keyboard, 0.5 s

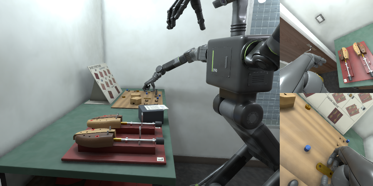R 82 353 1605, 1 100 -1, -100 1 0, 17, tips 17 24 106, 17 69 108, 6 43 75, -10 40 66, -21 39 60. L 152 -84 630, 0 100 0, 97 0 26, 96, tips 15 12 123, 21 -106 124, 4 -106 125, -13 -107 122, -28 -104 102. Base. Camera 361, 0 22 98, 100 0 0

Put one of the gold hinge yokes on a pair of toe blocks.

R> f4
